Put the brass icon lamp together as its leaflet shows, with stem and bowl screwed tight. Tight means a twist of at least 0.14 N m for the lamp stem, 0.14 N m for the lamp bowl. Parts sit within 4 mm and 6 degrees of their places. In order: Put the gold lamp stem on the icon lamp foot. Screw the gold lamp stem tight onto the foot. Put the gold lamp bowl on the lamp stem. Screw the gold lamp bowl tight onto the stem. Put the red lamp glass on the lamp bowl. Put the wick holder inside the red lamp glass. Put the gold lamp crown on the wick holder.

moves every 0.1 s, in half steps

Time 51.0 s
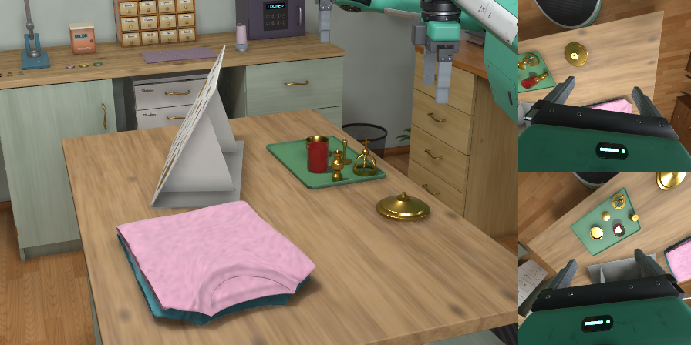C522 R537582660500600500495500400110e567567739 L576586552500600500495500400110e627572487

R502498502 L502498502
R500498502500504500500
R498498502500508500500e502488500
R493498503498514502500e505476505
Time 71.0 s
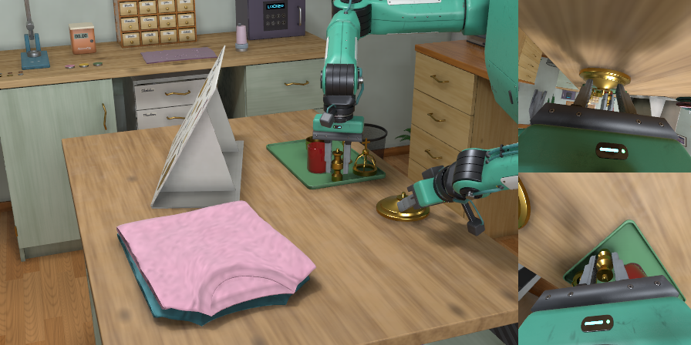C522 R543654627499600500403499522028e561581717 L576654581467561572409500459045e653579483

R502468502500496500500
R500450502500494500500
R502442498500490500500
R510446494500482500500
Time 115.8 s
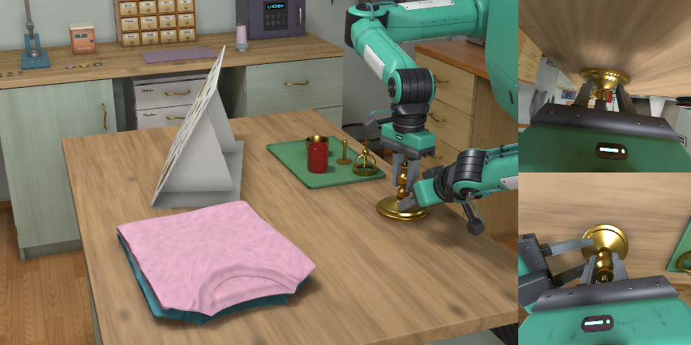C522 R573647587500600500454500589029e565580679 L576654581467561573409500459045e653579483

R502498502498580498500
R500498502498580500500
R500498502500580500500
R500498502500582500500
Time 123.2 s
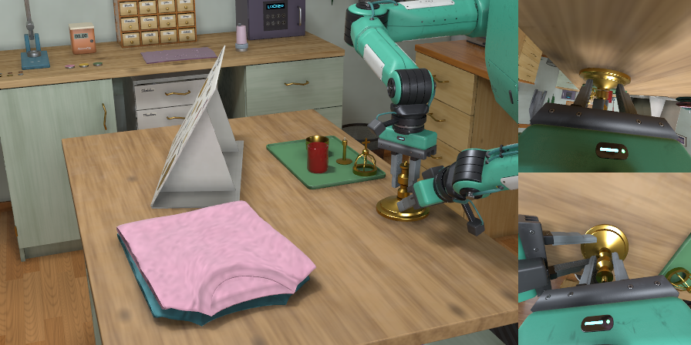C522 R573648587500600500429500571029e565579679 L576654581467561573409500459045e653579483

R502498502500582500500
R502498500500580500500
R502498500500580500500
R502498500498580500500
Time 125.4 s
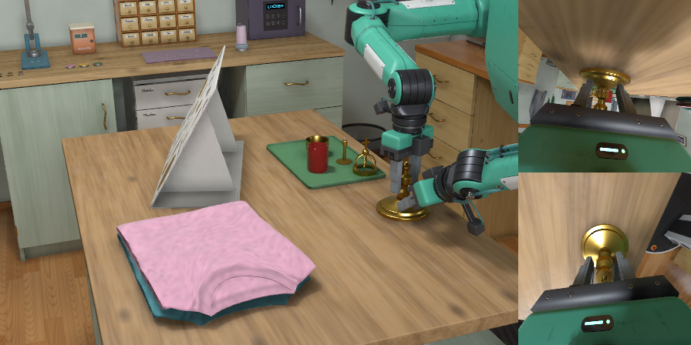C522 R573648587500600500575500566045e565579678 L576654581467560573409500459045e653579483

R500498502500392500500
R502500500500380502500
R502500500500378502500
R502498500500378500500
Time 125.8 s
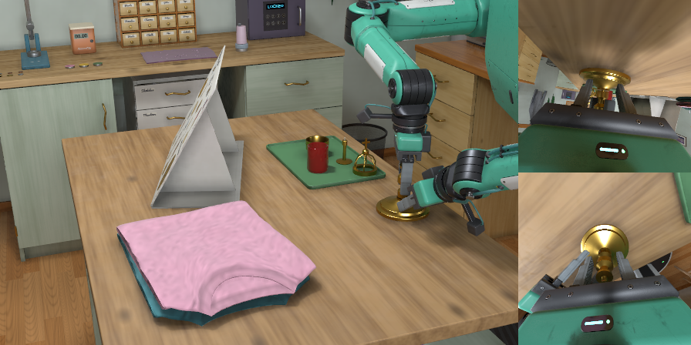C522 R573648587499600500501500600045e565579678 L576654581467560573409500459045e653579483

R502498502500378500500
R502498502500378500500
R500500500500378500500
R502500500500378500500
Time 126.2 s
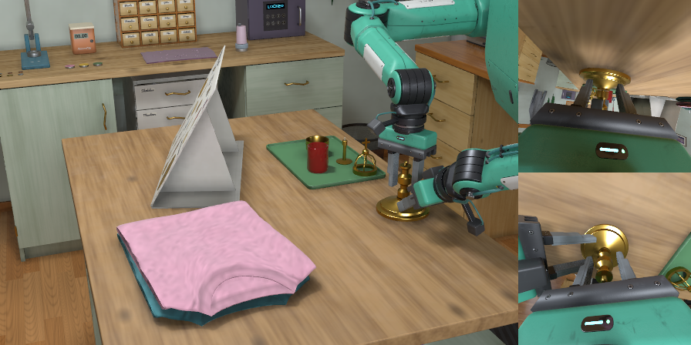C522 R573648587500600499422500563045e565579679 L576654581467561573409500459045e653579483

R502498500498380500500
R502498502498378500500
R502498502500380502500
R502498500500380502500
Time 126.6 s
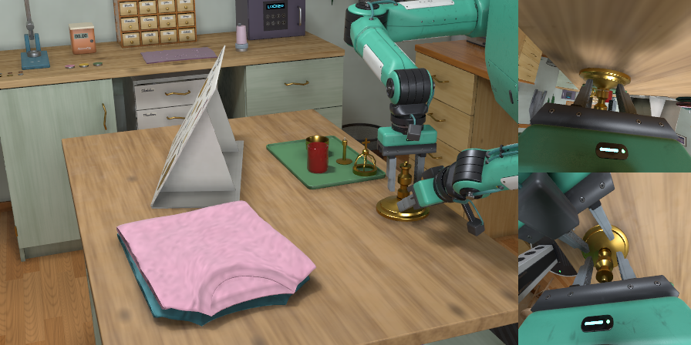C522 R573648587500600499402500479045e565579679 L576654581467561573409500459045e653579483

R500498500500406500500
R500500500500454500500
hold
R502498502500498500500
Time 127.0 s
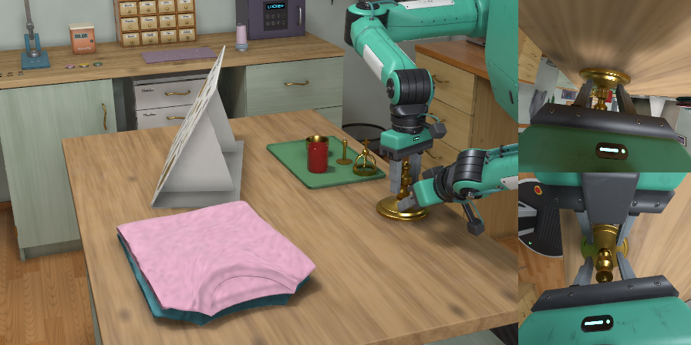C522 R573648586500600499420500440045e565580679 L576654581467560573409500459045e653579483

R502498502
hold
hold
R502500502500500500494
hold
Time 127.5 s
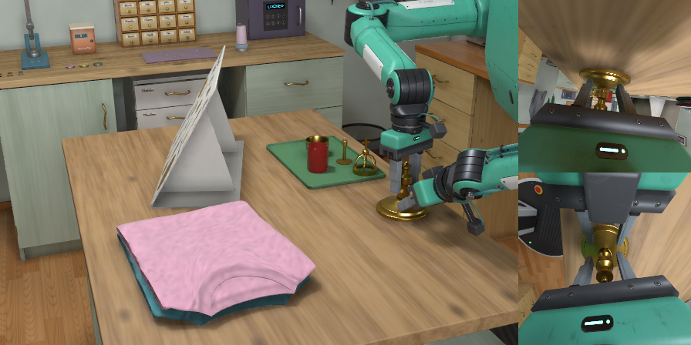C522 R573648587501600499420500440045e565580679 L576654581467560573409500459045e653579483

R502498500500500500494
R500498500
R500498500500500500494
hold
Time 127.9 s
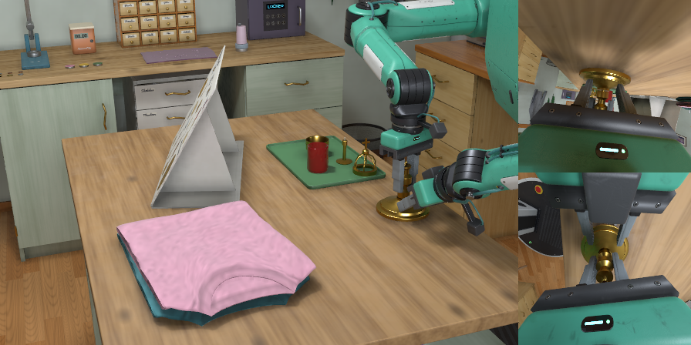C522 R573648586501600499420500440029e565580679 L576654581467560573409500459045e653579483

R502500502500502500494
hold
R502500502500500500500
hold
hold
R500498502
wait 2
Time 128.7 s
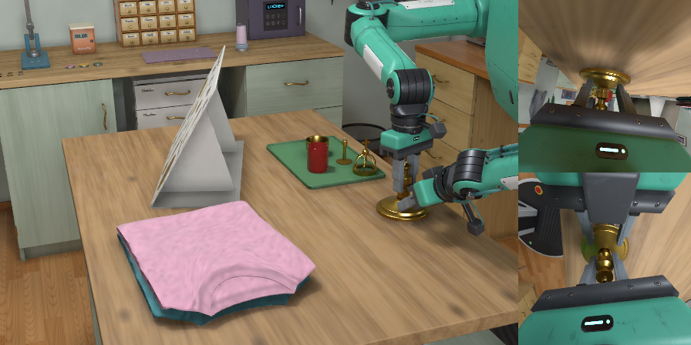C522 R573648586501600499420500440029e565580679 L576654581467560573409500459045e653579483

R500498500500518500500
R500498500500550500500
R500498500500572500500
R500498502500580500500
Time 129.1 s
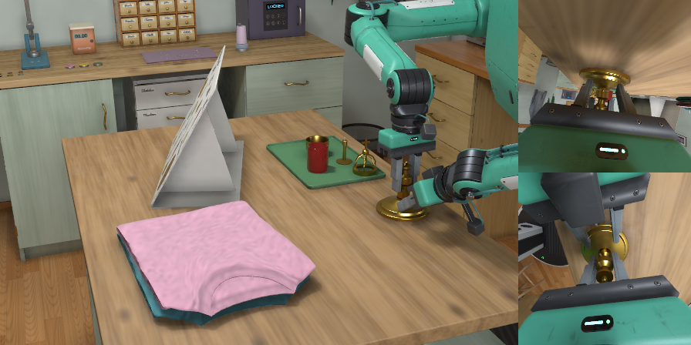C522 R573648586500600499406500467029e565579679 L576654581467561573409500459045e653579483

R502498502500580500500
R502498502500580500500
R502498502500580500500
R502498502500580500500
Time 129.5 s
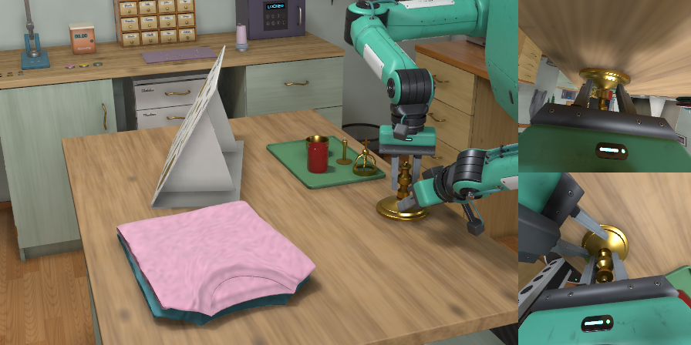C522 R573648587500600499402500518029e565579679 L576654581467560573409500459045e653579483

R502498502500582500500
R502498500500582500500
R502498500500582500500
R502498500500580500500
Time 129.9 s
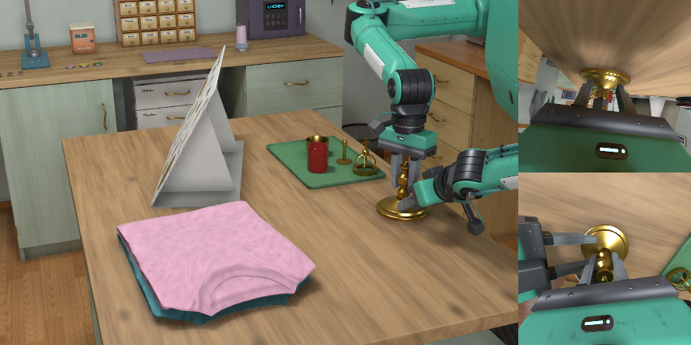C522 R573648587499600499430500571029e565578679 L576654581467561573409500459045e653579483

R502498500500580500500
R502498500498580500500
R502498500498580500500
R502498502500582500500
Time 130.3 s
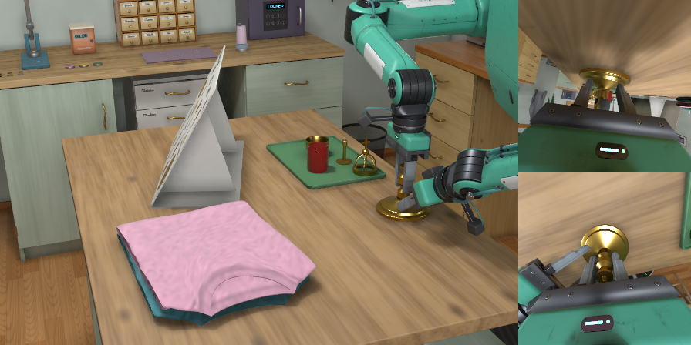C522 R573648587499600500489500599029e565578678 L576654581467561573409500459045e653579483

R502498502500580500500
R502498502498580500500
R502498500498582500500
R502498500500582500500
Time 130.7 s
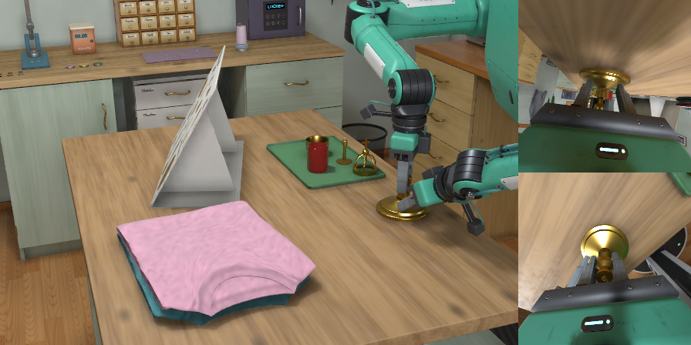C522 R573648587499600500547500588029e565578678 L576654581467560573409500459045e653579483

R502498500500580500500
R502498500498562500500
R502498500498532500500
hold
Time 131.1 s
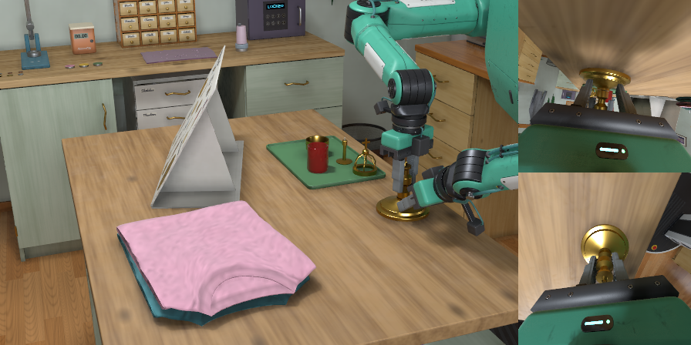C522 R573648587499600500580500560029e565578678 L576654581467561573409500459045e653579483

R500498500500500500500
hold
hold
R502498500500500500516
hold
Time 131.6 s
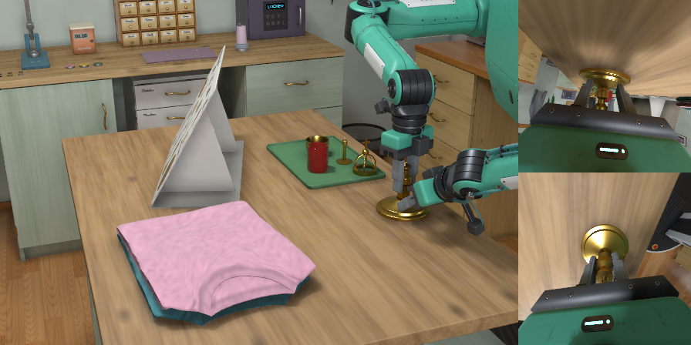C522 R573648587499600500580500560032e565578678 L576654581467561573409500459045e653579483

hold
R500500502
hold
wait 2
R502498502500474500500
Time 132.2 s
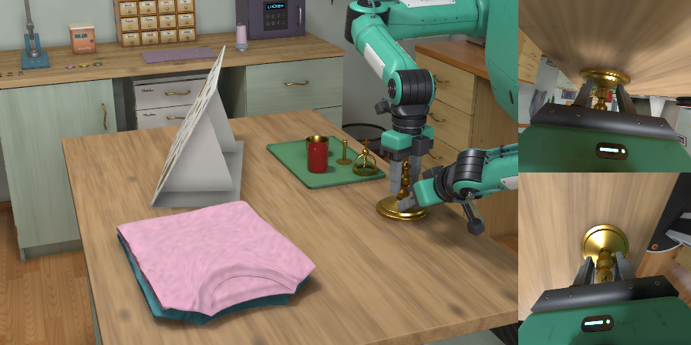C522 R573648586499600500580500560045e565578678 L576654581467560573409500459045e653579483

R502498502500426500500
R500498502500392500500
R500500500500380502500
R502500500500378502500
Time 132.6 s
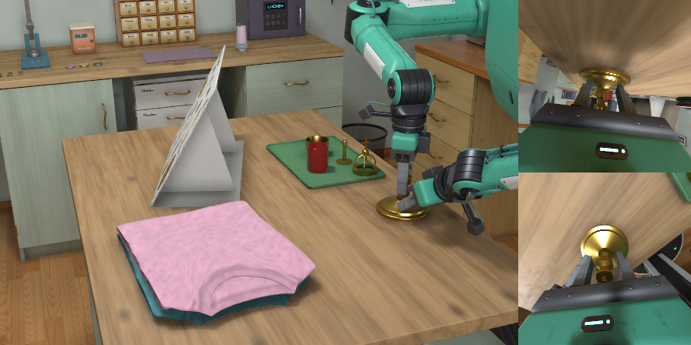C522 R573648587499600500534500594045e565578678 L576654581467560573409500459045e653579483

R502498500500378500500
R502498500500378500500
R502500502500380500500
R502500502500380500500
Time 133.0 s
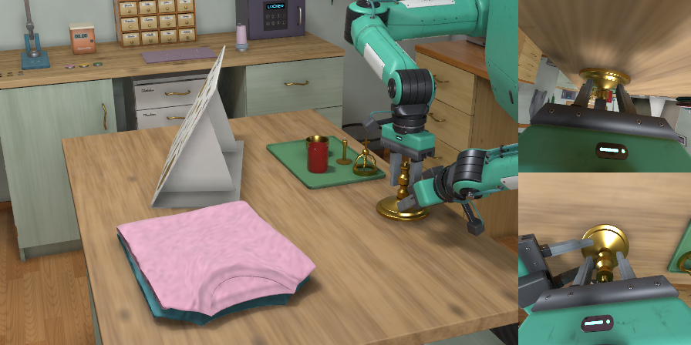C522 R573648587499600499439500579045e565578679 L576654581467560573409500459045e653579483

R502498500498378500500
R502498500498380500500
R502498500500378502500
R500498500500378502500
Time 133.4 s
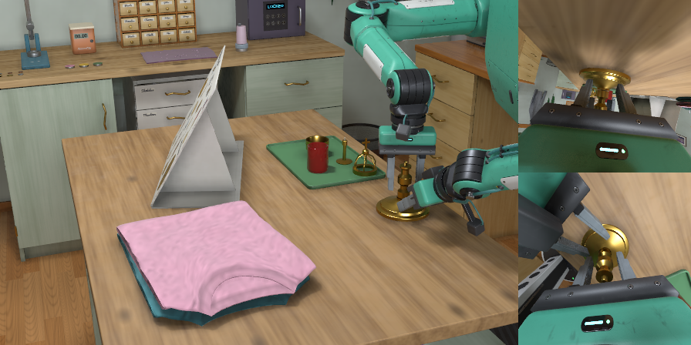C522 R573648587500600499400500501045e565579679 L576654581467561573409500459045e653579483

R502498500500380500500
R502500502500406500500
R502500502500454500500
hold
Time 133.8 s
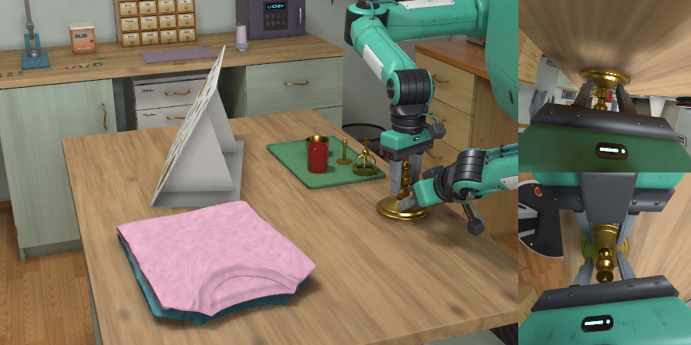C522 R573648587501600499420500441045e565579679 L576654581467560573409500459045e653579483

R500498500
R500498500500500500500
hold
hold
R502498502500500500494
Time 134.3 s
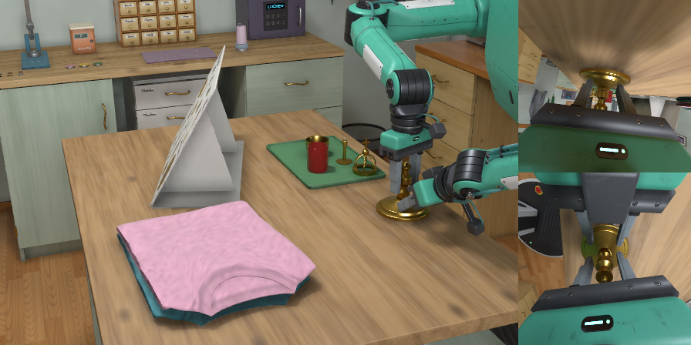C522 R573648586501600499420500440045e565579679 L576654581467560573409500459045e653579483

hold
R500498500500500500494
R500500500
R502500500500500500494
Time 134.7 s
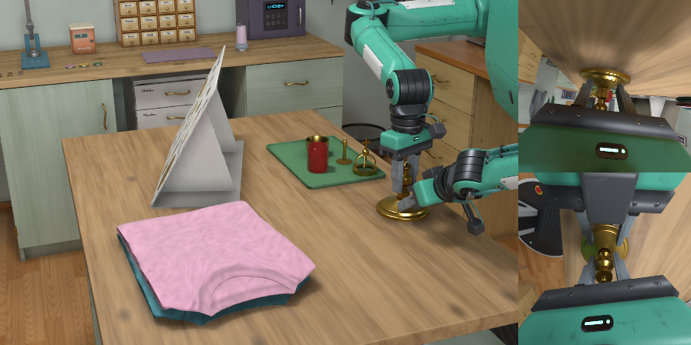C522 R573648587501600499420501440029e565579679 L576654581467561573409500459045e653579483

hold
R500498502498500502494
hold
R500498502500500500500
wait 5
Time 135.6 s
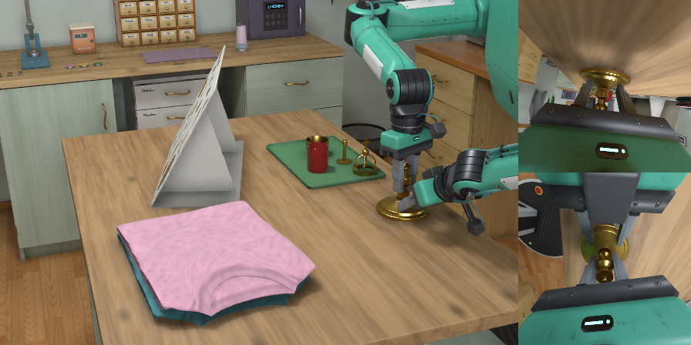C522 R573648586501600499420500440029e565579679 L576654581467560573409500459045e653579483

R502498502500518500500
R502498502500550500500
R502498502500572500500
R502500502500580500500
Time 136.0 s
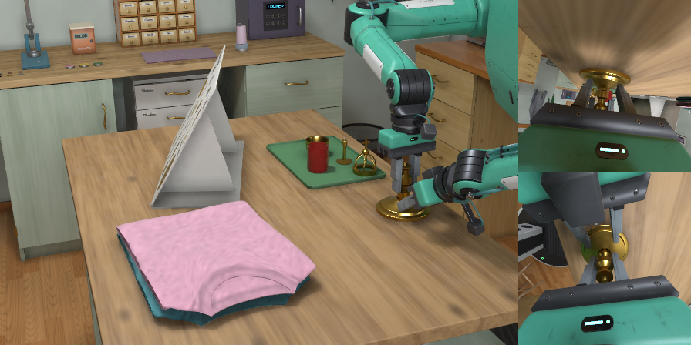C522 R573648586501600498408500460029e565579679 L576654581467560573409500459045e653579483

R502500500500582498500
R502500502500580498500
R502498500500580498500
R502498500500582498500
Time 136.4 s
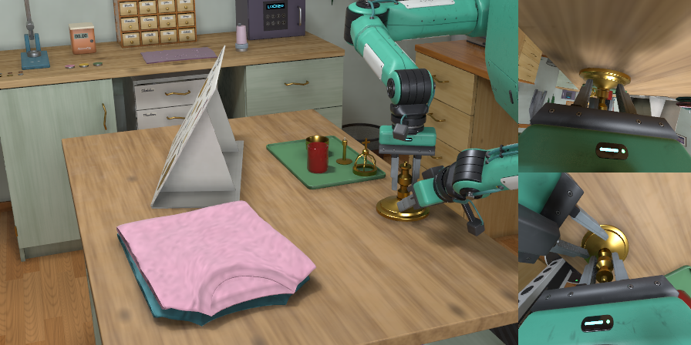C522 R573648586500600499404500526029e565579679 L576654581467560573409500459045e653579483

R502498500500580500500
R502498500500580500500
R502498500500580500500
R502498500498580500500
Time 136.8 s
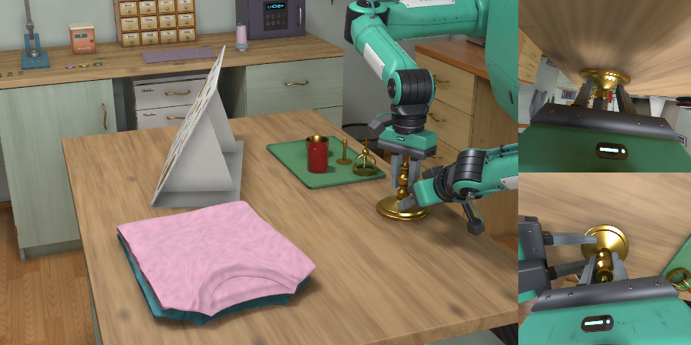C522 R573648587499600499435500576029e565578679 L576654581467561573409500459045e653579483

R502498500498582500500
R502498500500580498500
R502498500498580498500
R502498502498582500500
